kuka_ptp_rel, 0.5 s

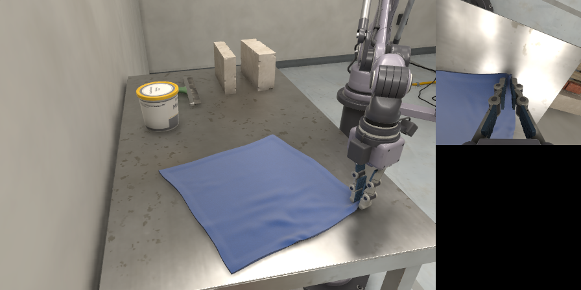R joints -13 40 114 0 91 41, 547 130 21, -1 0 -100, 47 89 0, 8. Camera 1103 192 460, -69 -50 -53, -57 82 -3

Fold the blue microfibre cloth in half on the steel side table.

PTP_REL {A1 0.46, A2 -0.90, A3 0.73, A4 -0.03, A5 -0.23, A6 -0.52}
GRIP(1.5)
